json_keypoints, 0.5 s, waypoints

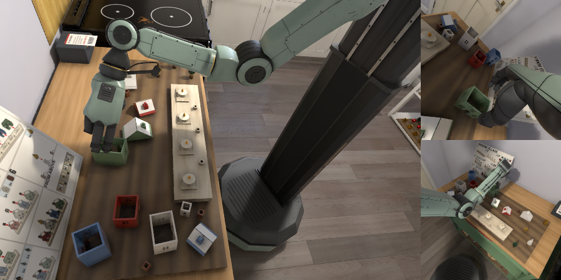R 726 -152 132, 21 -14 -97, 53 85 0, 76, tips 19 8 149, 31 103 150, 8 104 150, -13 49 80. Base. Camera 765 324 695, -41 -47 -78, -86 49 15
{"arm": {"points": [700.9, -136.0, 247.7, 700.8, -192.9, 131.7, 751.6, -111.6, 131.4], "thumb": [19.2, 8.3, 149.0], "index": [31.0, 102.9, 150.3], "middle": [8.3, 103.6, 149.7], "ring": [-13.4, 48.6, 79.7]}, "base": [0.0, 0.0, 0.000]}

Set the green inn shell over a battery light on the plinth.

{"arm": {"points": [703.1, -135.4, 193.2, 704.7, -192.5, 77.3, 754.4, -110.5, 77.3], "index": [31.0, 103.1, 150.3], "middle": [8.3, 102.7, 149.7], "ring": [-13.4, 48.5, 79.1]}}
